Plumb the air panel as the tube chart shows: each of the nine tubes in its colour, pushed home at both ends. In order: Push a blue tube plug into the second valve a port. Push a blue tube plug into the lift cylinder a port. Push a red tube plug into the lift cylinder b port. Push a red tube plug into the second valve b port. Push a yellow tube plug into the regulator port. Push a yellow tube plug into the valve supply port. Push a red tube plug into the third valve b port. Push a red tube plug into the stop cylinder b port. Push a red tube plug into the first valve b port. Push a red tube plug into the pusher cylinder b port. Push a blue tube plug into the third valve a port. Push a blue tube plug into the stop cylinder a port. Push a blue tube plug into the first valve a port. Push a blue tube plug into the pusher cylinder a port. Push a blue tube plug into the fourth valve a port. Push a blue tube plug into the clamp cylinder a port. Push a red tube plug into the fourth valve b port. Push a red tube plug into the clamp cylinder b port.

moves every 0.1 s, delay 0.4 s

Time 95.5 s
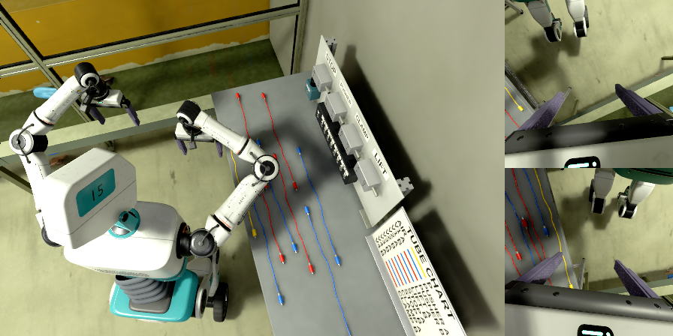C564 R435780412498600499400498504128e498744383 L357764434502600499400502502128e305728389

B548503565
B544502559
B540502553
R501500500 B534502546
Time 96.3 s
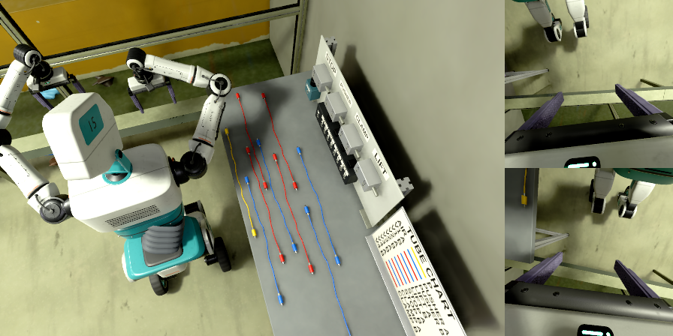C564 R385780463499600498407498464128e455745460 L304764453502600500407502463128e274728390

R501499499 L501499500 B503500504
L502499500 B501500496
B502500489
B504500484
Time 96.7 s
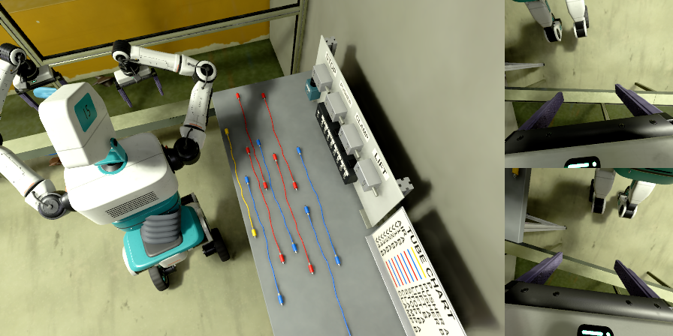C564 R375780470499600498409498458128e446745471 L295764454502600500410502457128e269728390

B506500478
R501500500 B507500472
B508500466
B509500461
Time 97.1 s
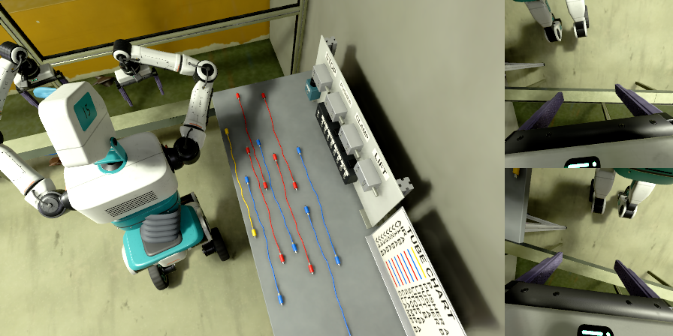C564 R377780470499600499409498460128e446745471 L297764456502600500409502458128e269728392

L501500501 B510499456
B512499451
B513499446
B514499441
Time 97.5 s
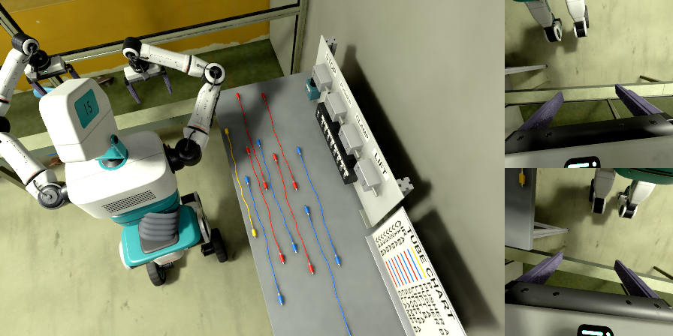C564 R386780473499600499405498468128e454745468 L305764466502600500406502467128e271728404

R501500500 B514499437
B515499433
B516499430
B517499427
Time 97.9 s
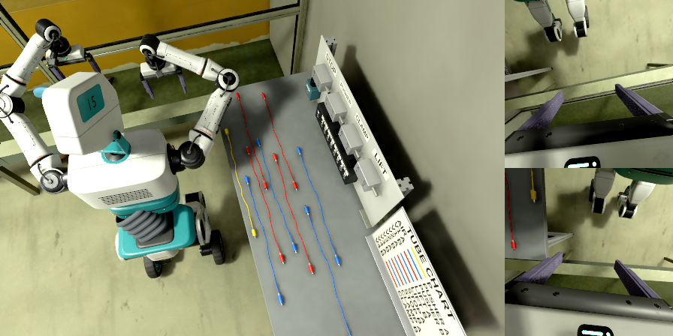C564 R402780476498600499401498484128e468745461 L321764483502600499402502482128e278728425

B517499424
B518499422
R500500499 B519499420
B519499418
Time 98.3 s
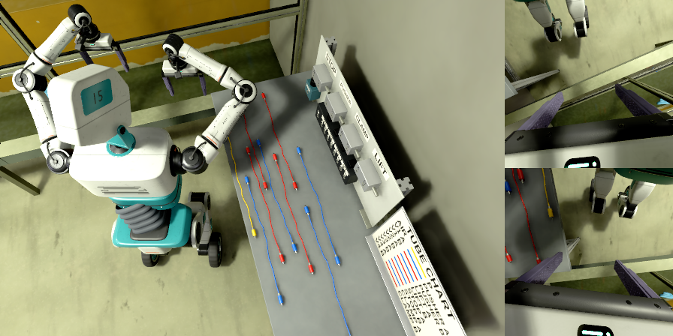C564 R426780475498600499400498508128e488745443 L349764501501600499400502506128e295728458

L501500500 B519498417
B519498417
B519499417
B519499417
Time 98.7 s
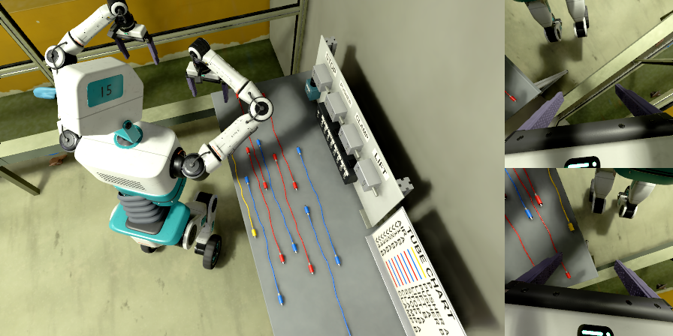C564 R450780469498600500405498532128e503745422 L382764513501600499405502531128e319728484

R500500500 B519498418
B519498419
B518499420
B517499423
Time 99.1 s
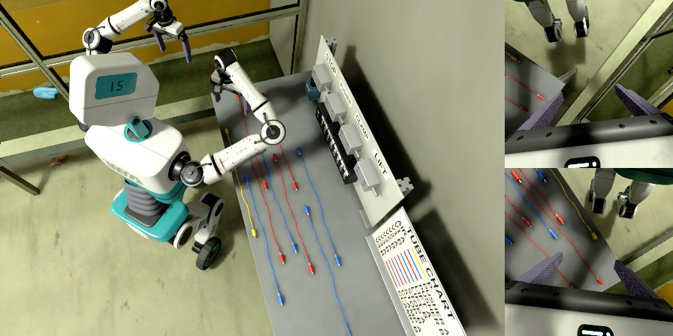C564 R473780455498600500417498555128e512745397 L418764516501600498416502554128e350728504

B517499426
B517499428
B516499431
B515499435
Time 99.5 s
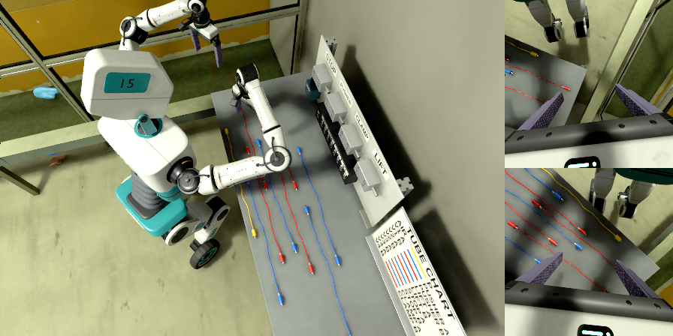C564 R491780438498600501433498574128e514745372 L453764510500600498432501573128e384728515

B514499440
L499500501 B513499444
B512500448
B510500453
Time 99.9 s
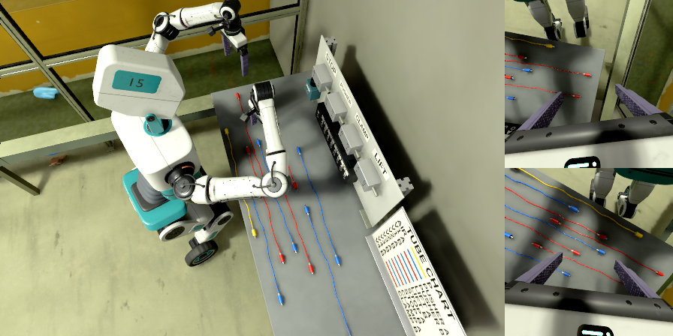C564 R503780419498600501450498587128e511745350 L481764498500600498449501586128e415728518

R500500501 B509500459
B508499464
B507499470
B506500476
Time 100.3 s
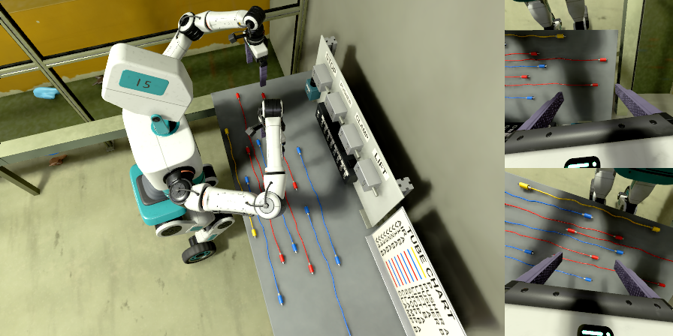C564 R509780404499600502465498594128e505745334 L499764485500600498464501593128e437728516

B505500481
L499500501 B503500487
R500500501 B501500493
hold
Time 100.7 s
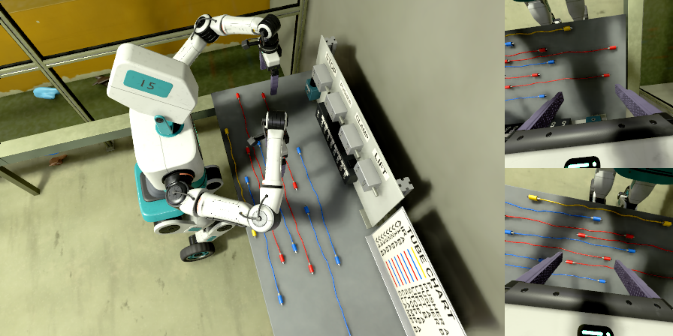C564 R511780395499600502474498597128e501745325 L510764476500600499473501596128e451728513

hold
hold
hold
R502501501500503501497 L500500500500497501500
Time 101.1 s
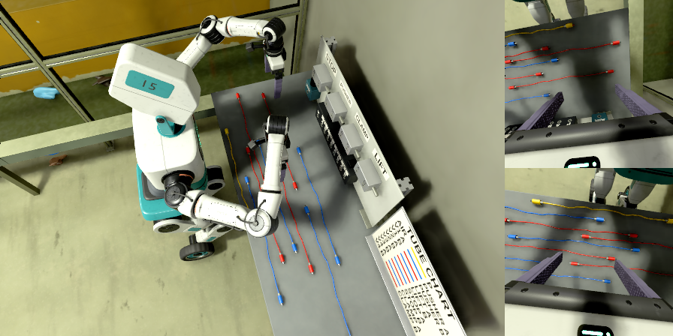C564 R511780392499600502477498597128e500745323 L512764473500600498475501597128e454728512

R504502503499506503490e500495503 L499499500500493502494e498494497
R507504505499511505500e499490505 L499499500499488503500e495488496
R509504506500515506482e499489506 L498498501498484503489e493486495
R510505507500516507500e498488507 L498498501498483504500e492485494
R510505507500516508475e498487507 L499498501498482504485e493486494
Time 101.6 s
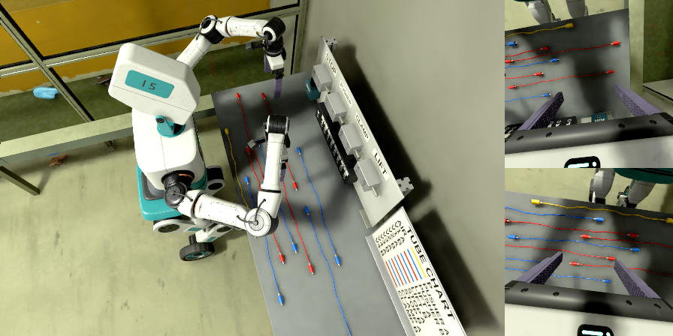C564 R512780393498600501480498598128e500744324 L512764474499600498472501596128e454727511

R511504506501516507500e497486506 L499498501498482503500
R512504506501517507475e499492506 L498498501498482503496
R511504507502517507500e502500506 L498498501497482504500
R510506508502516507493 L499498501497482503495
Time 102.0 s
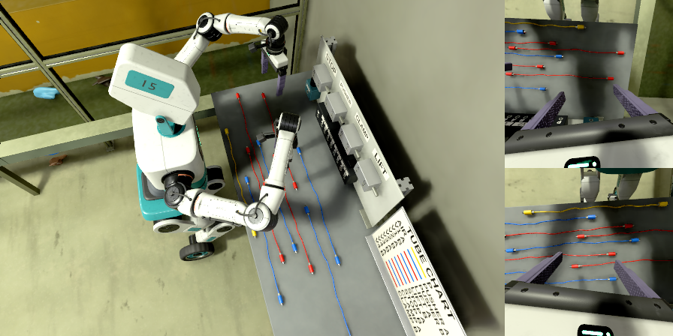C564 R516782396487599502502499600128e499738327 L511763474494600495450502587113e451721508

R511505507503516506500 L499499501497482503500
R512504507503517506492 L499498501496483503496
R512505507503517506500 L499498501496483503500
R511505507504516506493 L499498501496482502496
